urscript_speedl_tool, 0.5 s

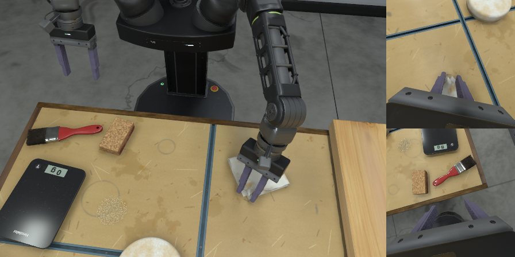R -330 661 643, -5 97 -26, -98 0 17, 80. L 142 768 313, -20 93 -31, -80 3 60, 30. Camera 1679, 0 83 56, 100 0 0

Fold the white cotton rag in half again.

speedl(in_tool([0.000, 0.000, 0.000, 0.00, 0.00, 0.00]), a=5) # right
rq_move(70) # right
speedl(in_tool([0.046, 0.009, -0.057, 0.00, 0.00, 0.00]), a=5) # left
rq_move(138) # left
